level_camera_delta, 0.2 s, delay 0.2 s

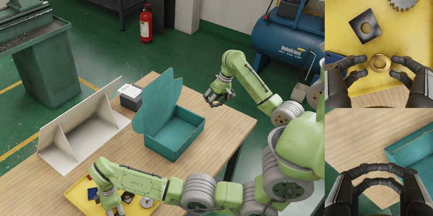R 239 886 1000, -22 97 0, -87 -20 -46, 0, tips 19 -6 129, 18 4 130, -18 5 130, -18 -5 131. L -185 1008 529, 0 100 -1, 52 -1 -85, 48, tips 18 32 131, 18 -32 131, -18 -32 131, -18 32 131. Base. Camera 1018, 0 67 74, 100 0 0

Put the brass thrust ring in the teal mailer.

R500500500500500500501t500514490i500478484m500477482r500523483 L501508500500500500501t500500500i500500500m500500500r500500500 B500500500
